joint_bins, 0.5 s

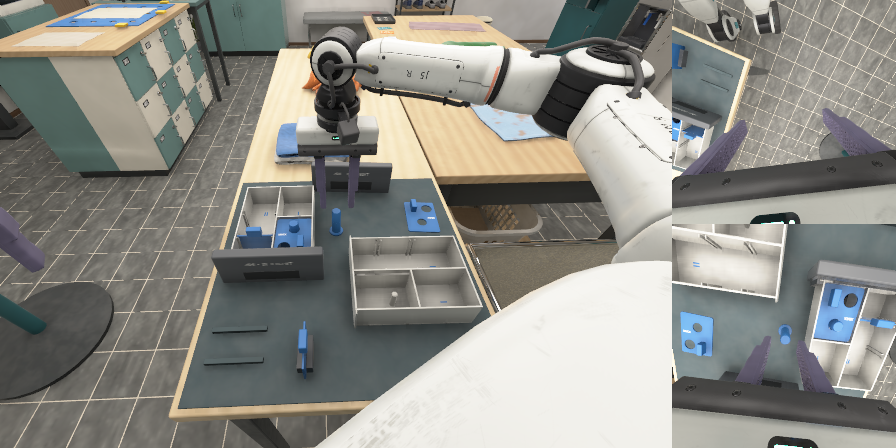R joints 92 50 -90 91 -89 92 -107, 505 -286 87, 1 -1 -100, 53 85 0, 44. L joints 104 38 -81 92 -78 107 -123, 471 191 229, 0 0 -100, 0 100 0, 128. Torso joints 358. Base. Head -33 46. Camera 137 -44 475, 58 -38 -72, -55 -84 0

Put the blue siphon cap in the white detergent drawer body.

122 127 117 130 124 113 131 87 129 128 128 127 129 129 128 255 126 128 128 128 128 128
